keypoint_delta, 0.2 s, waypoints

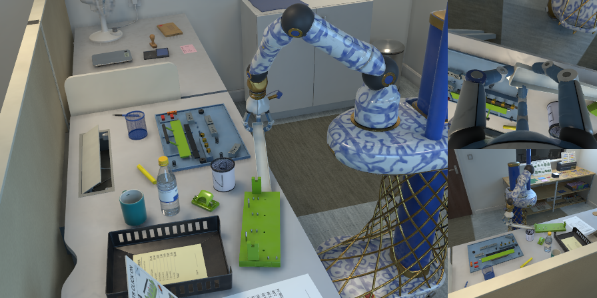R 69 984 1687, 0 98 20, -9 20 -98, 40, tips 0 -25 145, 26 12 146, -27 16 145. Base. Camera 1106, -3 54 84, 100 6 0

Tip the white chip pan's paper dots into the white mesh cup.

R499500497498502487501496516t499502499i475497491m524496491 B500500500
